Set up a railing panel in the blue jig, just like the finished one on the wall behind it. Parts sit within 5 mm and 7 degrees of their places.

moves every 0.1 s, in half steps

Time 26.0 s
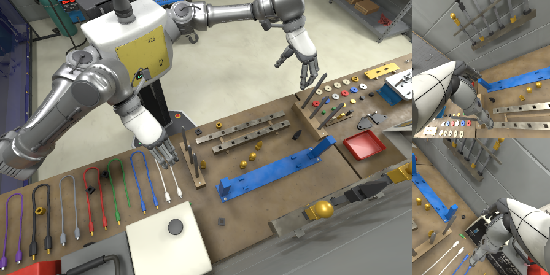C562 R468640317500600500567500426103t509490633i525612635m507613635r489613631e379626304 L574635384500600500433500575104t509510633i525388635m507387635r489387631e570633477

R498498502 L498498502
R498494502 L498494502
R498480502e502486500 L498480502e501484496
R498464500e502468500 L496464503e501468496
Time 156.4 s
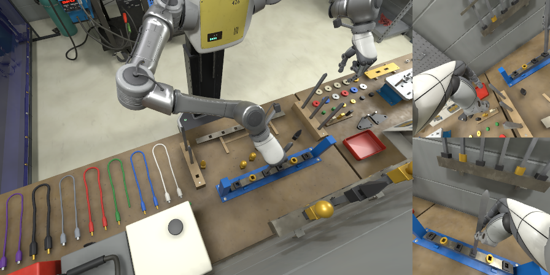C562 R568677323539591516538500407000t516538634i518559636m507548568r489546560e450616353 L636650399500600500462500592022t514476634i516422635m507453580r489456571e660587506

R498500502500506500500t505533485
R500504502500508500500t505533485
R500504502500508500500t505533485
R498502502500506500500t506533485
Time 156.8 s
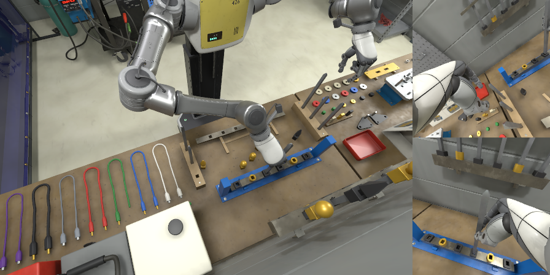C562 R568678323540591514532500405000t516538634i518559636m507548568r489546560e451618353 L636650399500600500462500592022t514476634i516422635m507453580r489456571e660587506

R498502502
R498504502
R496508501
R496508501
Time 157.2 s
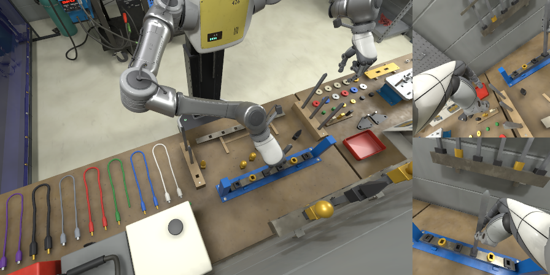C562 R568680323540591514532500405000t516538634i518559636m507548568r489546560e452619353 L636650399500600500462500592022t514476634i516422635m507453580r489456571e660587506

R496508503
R494508503
R494506503
R494506503e502506500
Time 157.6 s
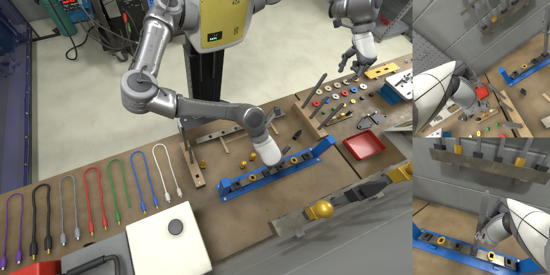C562 R568682323540591514532500405000t516538634i518559636m507548568r489546560e451621353 L636650399500600500462500592022t514476634i516422635m507453580r489456571e660587506

R494508503e504502499
R494508503
R494506503
R494508503
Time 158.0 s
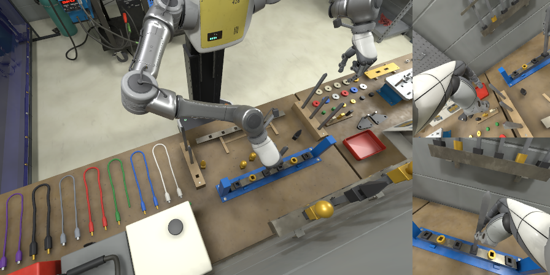C562 R567685324540591514532500405000t516538634i518559636m507548568r489546560e451622353 L636650399500600500462500592022t514476634i516423635m507453580r489456571e660587506

R496508501
R496508501
R496508503
R498506502
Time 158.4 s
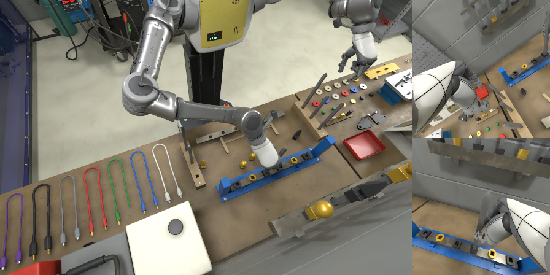C562 R567688324540591514532500405000t516538634i518559636m507548568r489546560e451624353 L636650399500600500462500592022t514476634i516422635m507453580r489456571e660587506

R498508502
R496508503
R496508501
R498506500
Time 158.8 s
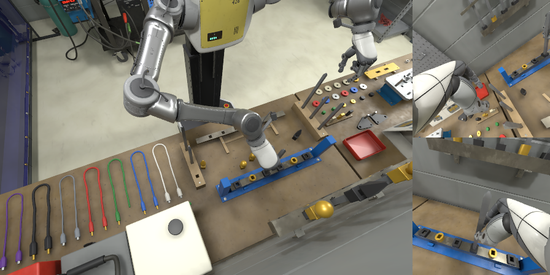C562 R567690324540591514532500405000t516538634i518559636m507548568r489546560e451626353 L636650399500600500462500592022t514476634i516422635m507453580r489456571e660587506

R498508502
R496508503
R496504503
hold
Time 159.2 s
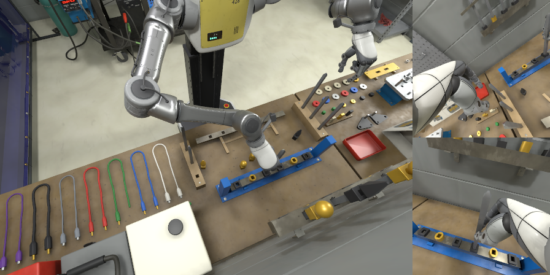C562 R567691324540591514532500405000t516538634i518559636m507548568r489546560e451628353 L636650399500600500462500592022t514476634i516422635m507453580r489456571e660587506

hold
R498496500
hold
hold
R496498503
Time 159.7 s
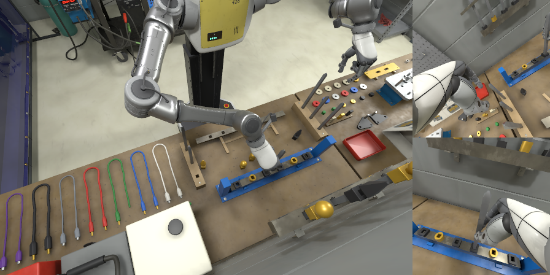C562 R567691324540591514532500405000t516538634i518559636m507548568r489546560e452627353 L636650399500600500462500592022t514476634i516422635m507453580r489456571e660587506

hold
Rt504519493i503481492 L505496503498500502500t500498501i500503500
Rt500502500i500498500 L523492506497500507500t500499500i500502499
Rt500499500i499500500 L537498514496502511500t500495499i501507499m500500499r500500499
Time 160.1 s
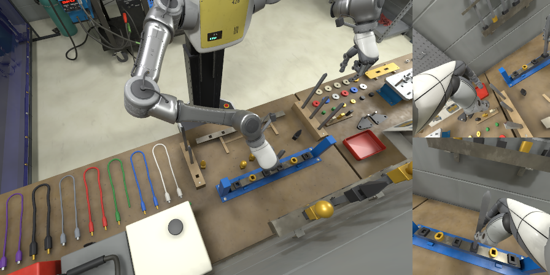C562 R567691324540591514532500405000t516538634i519560636m507548568r489546560e451628353 L637650399498600499462500592021t514475634i516424636m507453580r489456571e660587508

Ri499500500 L539516526493504517500t500498500i500502500m500500501r500500501
R490498500t500500499i500500499 L531540537490504522500t500498500r500501500
R472492493t500500499i500501499 L516564544490502522500t500494499i500504499m500500499r500500499
R451482486t500497499i500504499 L499580543492502522500t500500501i499500500m500499500r501500500
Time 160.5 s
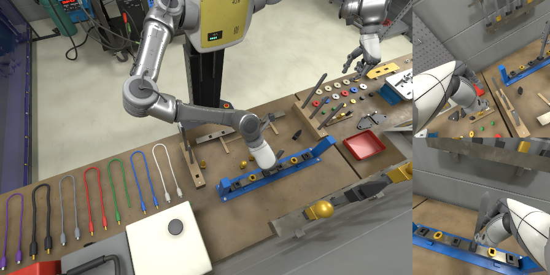C562 R565691323540591514532500405003t516535634i518562636m507548568r489546560e449627354 L645658406482598493464500593015t515471634i517427635m507453580r489457571e658591520

R430470482498500500500t499493500i499510499m500499505r500498505 L487586541492502522500t500498500i500503500r500499500
R418460484499500504500t499494501i499509500m500499504r500497507e439452511 L480584536491502520500t499503501i499498501m500500501r500500501e498508511
R413448493497500509500t500498500i499505500m500499508r500498508e440434515 L479580532493502517500i500499500e504512499
R415440503496498513500t500501500m500500505r500499506 L480570526495502515500e509518492
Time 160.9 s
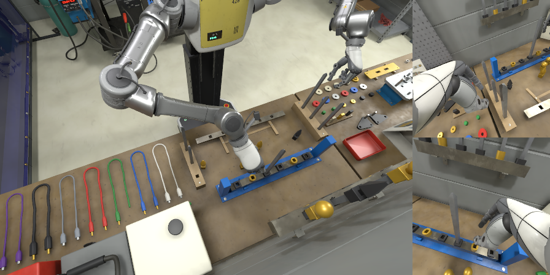C562 R548682320537592512531499405013t515530634i517571635m507547573r489543567e435617356 L641676413468594488466500594015t515471634i516427635m507453580r489456571e658594525

R419436512495496517500r500500504 L482562523496502513500e508516488
R422432516495496519500m500500502 L485546517495502509500
R420432520495496519500m500500502r500500501 L488530510497502507500
R419434524495496519500m500500502 L490520510
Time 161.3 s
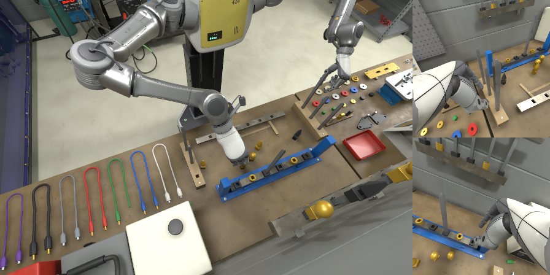C562 R531669323525596508534499406011t515531634i517571635m507547577r489543571e423603363 L638687417461591487468500595016t515472634i516427635m507453580r489456571e659596523

R419434524495496519500m500500502 L493508505
R417436525495496519500m500500502 L496502503
R417438525495496517500m500500502
R417438523495496515500
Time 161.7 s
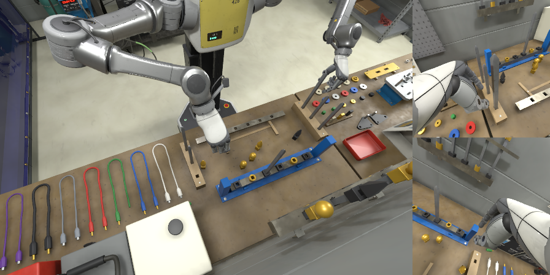C562 R513655328513599504536499407011t515531634i517571635m507547579r489543571e410592373 L638689417460591487468500595016t515472634i516427635m507453580r489456571e659597523

R417438523496498515500
R419442524498498513500
R425448523498498511500
R432452520497498509500
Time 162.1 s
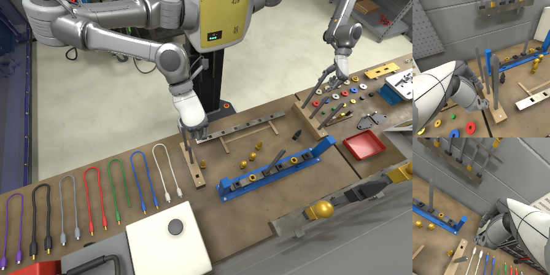C562 R495643333505600501538499407011t515531634i517571635m507547580r489543571e398587386 L638689417460591487468500595016t515472634i516427635m507453580r489456571e659597523

R442460516499498508500
R454470514499500506500
R468476512499500504500
R479484508
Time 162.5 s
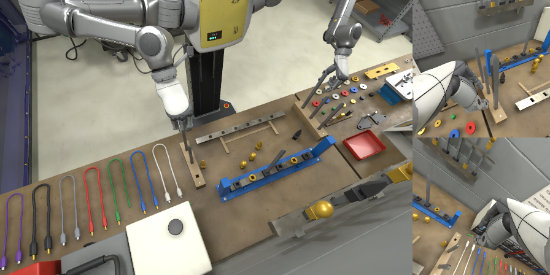C562 R485636336501600499538499408011t515531634i517571635m507547580r489543571e391586394 L638689417460591487468500595016t515472634i516427635m507453580r489456571e660597523

hold
R496498503
hold
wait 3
L496498501
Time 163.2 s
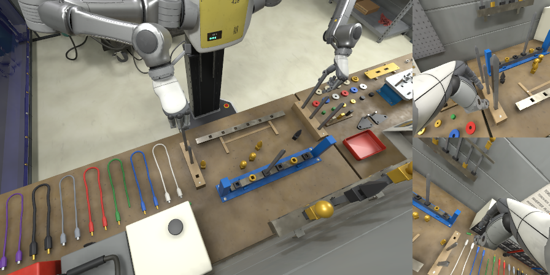C562 R484636336500600500538500408011t515531634i517571635m507547580r489543571e390586395 L638689417460591487468500595016t515472634i516427635m507453580r489456571e660597523

hold
hold
hold
L490502502500494500500
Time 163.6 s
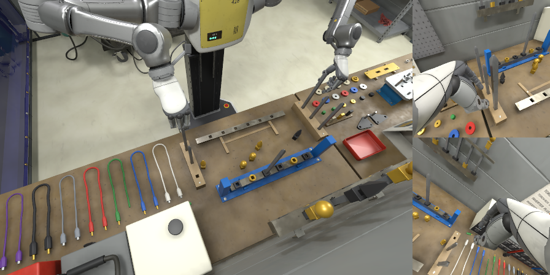C562 R484636336500600500538500408011t515531634i517571635m507547580r489543571e390586395 L637688417461591486467500594016t515472634i516427635m507453580r489456571e660597522

L482506499500490500500
L477508496498492500500
L474506492t501497500
L477506494t501494500i500504500
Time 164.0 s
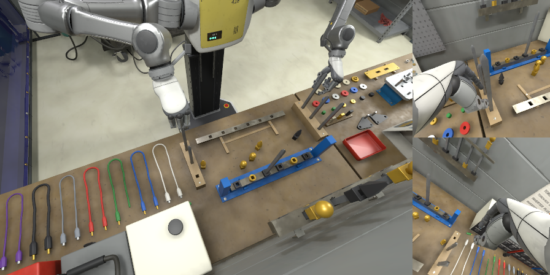C562 R484636336500600500538500408011t515531634i517571635m507547580r489543571e390586395 L632690416461591484462500593015t515471634i516427635m507453580r489456571e661599521

L479506494500500502500
L483506495t501495500
L487504498500500500500t501495500i500504500
Li500504500
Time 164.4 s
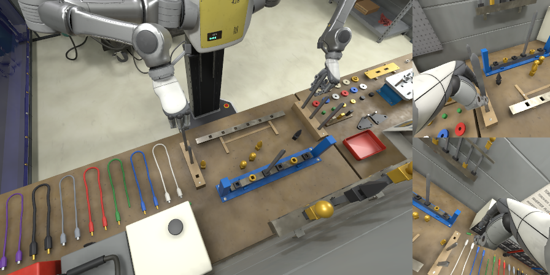C562 R484636336500600500538500408011t515531634i517571635m507547580r489543571e390586395 L629692415461591484462500593006t516464634i517432635m507453580r489456571e662601518

L496498501t501496500i500504500
Lt501496500i500504500
Lt501496500i501504500
L498500502i500505500
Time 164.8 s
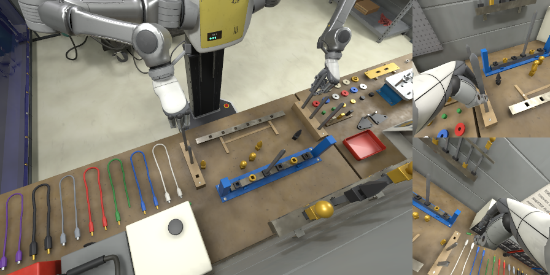C562 R484636336500600500538500408011t515531634i517571635m507547580r489543571e390586395 L629692414461591484462500593000t517461635i517435636m507453580r489456571e662601518

Lt501489496i502511496m500500499r500500499
Lt503477490i504522490m500500497r500500497
L498500500t504467484i506531484m500500496
Lt504468484r500500497
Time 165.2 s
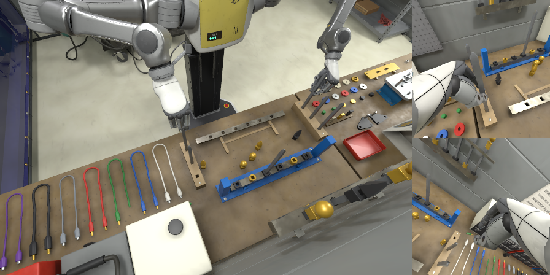C562 R484636336500600500538500408011t515531634i517571635m507547580r489543571e390586395 L629692414461591484462500593000t517459634i518437635m507453577r489456569e662601518

Lt504469485m500500497r500500497
L498494502t503469485m500500497r500500497
L498476502t503469485m500500497r500500497
L498454502t503469485m500500497r500499497
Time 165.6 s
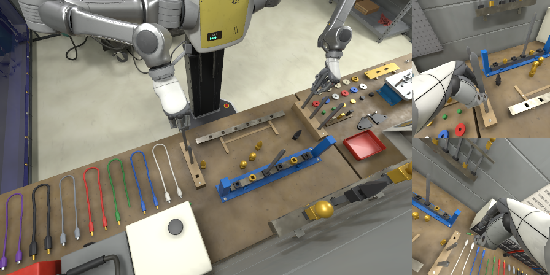C562 R484636336500600500538500408011t515531634i517571635m507547580r489543571e390586395 L629690414461591484462500593000t517458634i518437635m507453574r489456565e662600519

L498436502t504469485m500500497r500499497
L496428499t504469485m500500497r500499497
L493432493t504469485m500500497
L489440482t504469485m500499497r500499498
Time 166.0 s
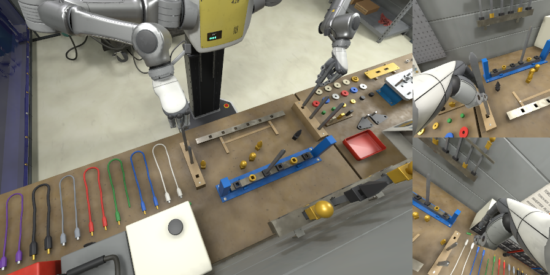C562 R484636336500600500538500408011t515531634i517571635m507547580r489543571e390586395 L628675413461591484462500593000t517458634i518437635m507453569r489455561e658595524

L482452465t504469485
L473460448t504469485m500499499r500498499
L464468431t504469485
L458474422t504469485e520498403
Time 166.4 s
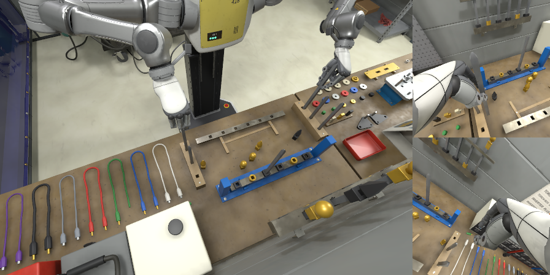C562 R484636336500600500538500408011t515531634i517571635m507547580r489543571e390586395 L622667400460591485463499593000t517458634i518437635m507452568r489453560e661595514

L455478416t504469485
L454482412t504469485
L452488413t504469485
R498498502 L452490413t504469485
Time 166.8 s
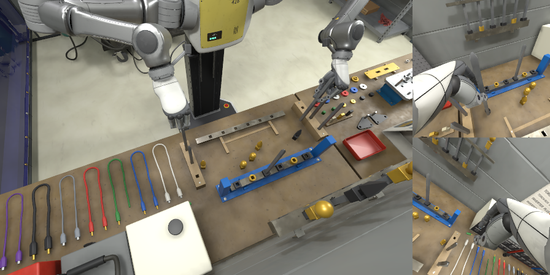C562 R484636336500600500538500408011t515531634i517571635m507547580r489543571e390586395 L612665381461591485463499593000t517458634i518437635m507452568r489453560e664595491

L452492413t504469485
L452496413t504469485e485506391
L450498413t504469485e480506394
L450502413t504469485e474514395
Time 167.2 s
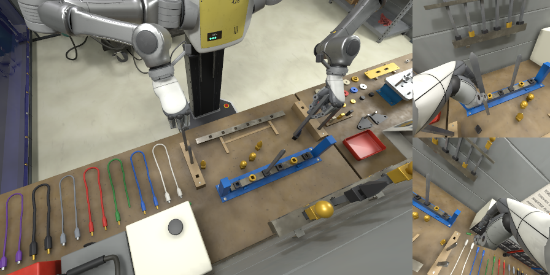C562 R484636336500600500538500408011t515531634i517571635m507547580r489543571e390586395 L601665361460591485463499593000t517458634i518437635m507452568r489453560e660596468

L451506415t504469485e468514400
L451512417t504469485
L453518419t504469485
L458526424t504469485
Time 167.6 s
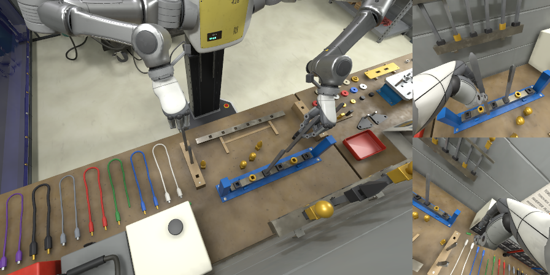C562 R483636336500600500538500408011t515531634i517571635m507547580r489543571e390586395 L590669342461591485463499593000t517458634i518437635m507452568r489453560e653599447

L466530435t504469485
L475530448t504469485
L484526466t504469485e477526461
L493520483t504469485e486522476
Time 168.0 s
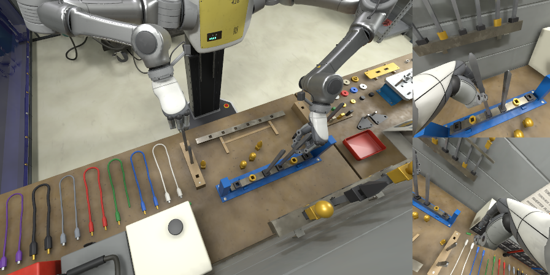C562 R483636335500600500538500408011t515531634i517571635m507547580r489543571e390586395 L584675332461591485463499593000t517458634i518437635m507452568r489453560e646605434

L499510496t504469485e494516489
L504504501t504469485e497510494
Lt504469485e497502496
Lt505469485
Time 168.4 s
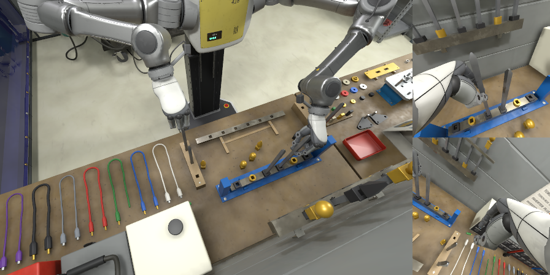C562 R483636336500600500538500408011t515531634i517571635m507547580r489543571e390586395 L584677331461591484462500593000t517458634i518437635m507452568r489453560e645607433

L501496504t505469485
Lt505469485
Lt505469485
Lt505469485
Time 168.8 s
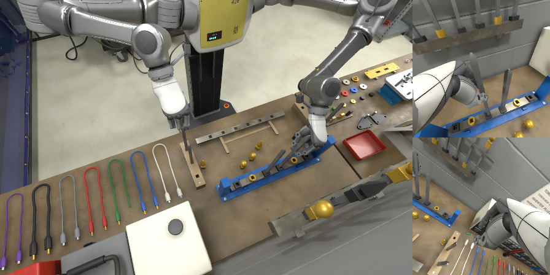C562 R483636336500600500538500408011t515531634i517571635m507547580r489543571e390586395 L584677331461591484462500593000t517458634i518437635m507452568r489453560e645607433

L503496504t505469485
L505496505t505469485
Lt505469485
Lt505469485
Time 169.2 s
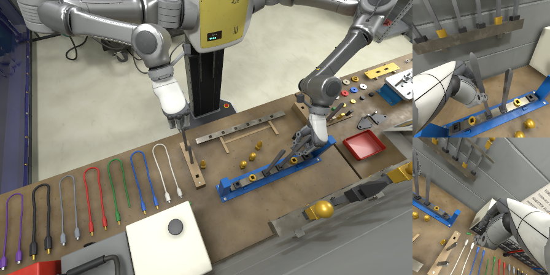C562 R483636336500600500538500408011t515531634i517571635m507547580r489543571e390586395 L585677331461591484462500593000t517458634i518437635m507452568r489453560e646607434

Lt505469485
Lt505469485
Lt505469485
L501498504500498500500t505469485
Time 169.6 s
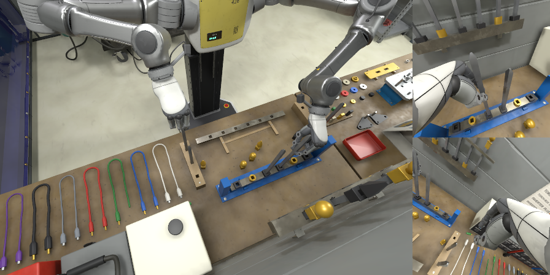C562 R483636336500600500538500408011t515531634i517571635m507547580r489543571e390586395 L585677331461591484462500593000t517458634i518437635m507452568r489453560e645607434

L503500504500496500500t505469485
L503502504500496500500
L503502504500496500500
L503502504500496500500
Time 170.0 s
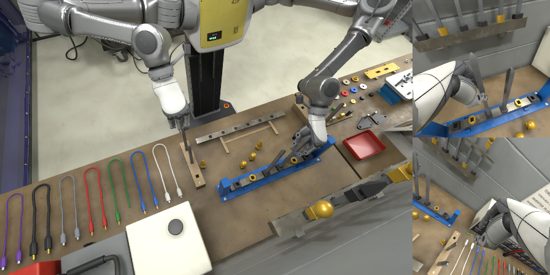C562 R483636336500600500538500408011t515531634i517571635m507547580r489543571e390586395 L585678331461591483459500591000t517458634i518437635m507452568r489453560e645608434

L503502504
L501506504
L501508504
L501508504
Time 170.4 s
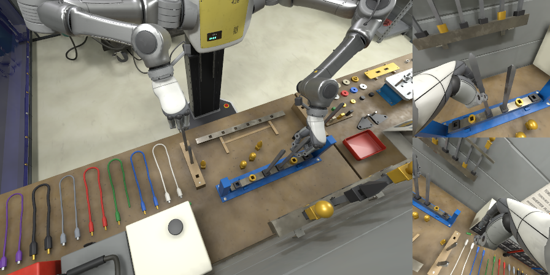C562 R483636336500600500538500408011t515531634i517571635m507547580r489543571e390586395 L585680331462591483459499591000t517458634i518437635m507452568r489453560e646610433

L501506504
L499506504
L499508504
L499508504
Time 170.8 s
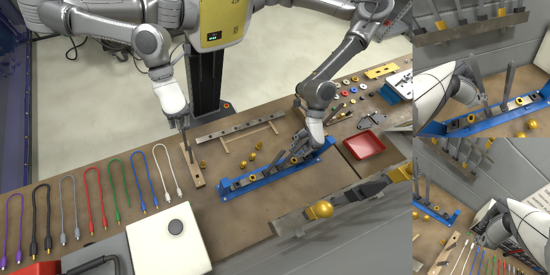C562 R483636336500600500538500408011t515531634i517571635m507547580r489543571e390586395 L585682332462591483459499591000t517458634i518437635m507452568r489453560e646612433

L499508504
L499506504
L499508504
L499508504
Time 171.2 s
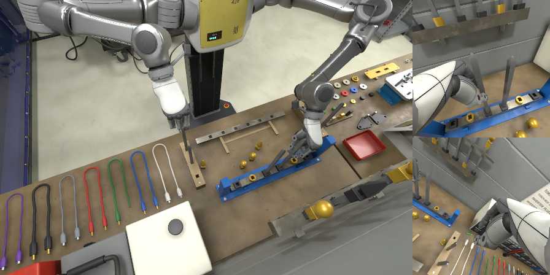C562 R483636336500600500538500408011t515531634i517571635m507547580r489543571e390586395 L585685332462591483459500591000t517458634i518437635m507452568r489453560e646614433

L501508504
L503506504
L501506504
L501508504
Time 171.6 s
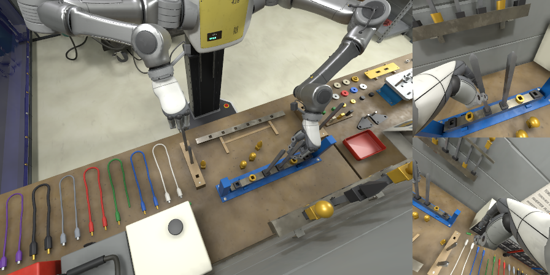C562 R483636336500600500538500408011t515531634i517571635m507547580r489543571e390586395 L585687332462591483459500591000t517458634i518437635m507452568r489453560e646616433

L501508504
L503508504
L502508502
L500508502e497504494
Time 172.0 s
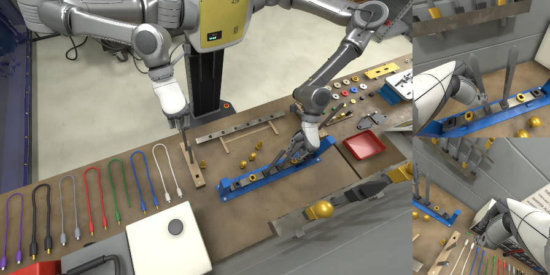C562 R483636336500600500538500408011t515531634i517571635m507547580r489543571e390586395 L585690332461591483459499591000t517458634i518437635m507452568r489453560e646618433

Re503500495 L501508504e495506495
L501506504e497506496
L501504504e497506496
Le499504496
